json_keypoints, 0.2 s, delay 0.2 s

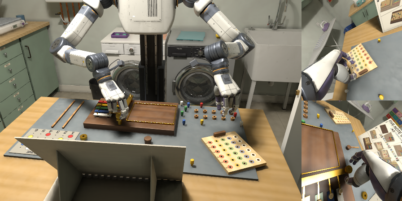R 539 -66 943, 0 0 -100, 69 72 0, 50, tips 15 14 124, 24 79 125, 6 80 125, -10 40 66, -21 39 59. L 561 342 988, 0 0 -100, -91 -41 1, 12, tips 11 -26 124, 21 -72 125, 6 -34 78, -12 -67 121, -18 -33 68. Base. Camera 1418 181 1490, -87 -11 -48, -12 99 -2
{"right": {"points": [538.9, -66.8, 1062.6, 514.7, -91.6, 942.4, 563.4, -40.8, 942.7], "thumb": [15.4, 14.0, 123.8], "index": [23.6, 79.1, 124.9], "middle": [6.0, 79.6, 125.1], "ring": [-9.7, 40.2, 65.8], "little": [-21.3, 39.4, 59.2]}, "left": {"points": [561.4, 341.7, 1107.7, 546.3, 335.1, 987.8, 575.3, 348.0, 987.7], "thumb": [11.1, -26.1, 124.4], "index": [21.1, -72.2, 125.2], "middle": [5.8, -33.5, 78.0], "ring": [-12.4, -66.5, 121.2], "little": [-17.7, -32.7, 67.8]}, "base": [0.0, 0.0, 0.000]}

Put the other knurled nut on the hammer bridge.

{"right": {"points": [543.2, -73.8, 1082.5, 518.6, -99.5, 962.6, 566.8, -48.3, 962.3], "thumb": [15.2, 14.2, 123.9], "index": [23.6, 79.7, 124.8], "middle": [6.0, 79.7, 125.1], "ring": [-9.7, 40.2, 66.0], "little": [-21.1, 39.4, 59.3]}, "left": {"points": [561.2, 341.5, 1107.7, 546.2, 334.9, 987.8, 575.1, 347.8, 987.6], "thumb": [10.9, -26.3, 124.4], "index": [21.1, -72.1, 125.1], "middle": [5.8, -33.5, 77.9], "ring": [-12.2, -66.2, 120.6], "little": [-17.6, -32.7, 67.7]}}
